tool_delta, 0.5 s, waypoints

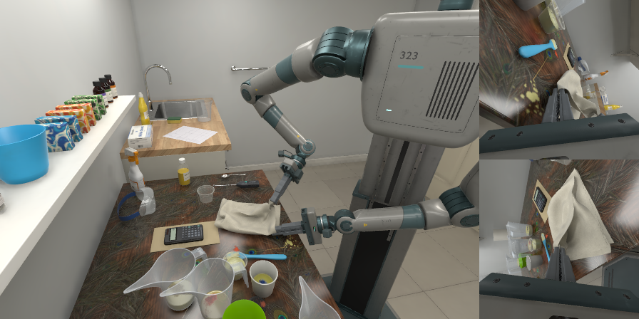R 139 613 816, -55 62 -57, 45 79 42, 2. L 132 689 720, -92 34 18, -29 -92 27, 3. Camera 1508, 0 46 89, 100 0 0

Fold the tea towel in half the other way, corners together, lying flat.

R500500500500500500498 L500502499500500499510
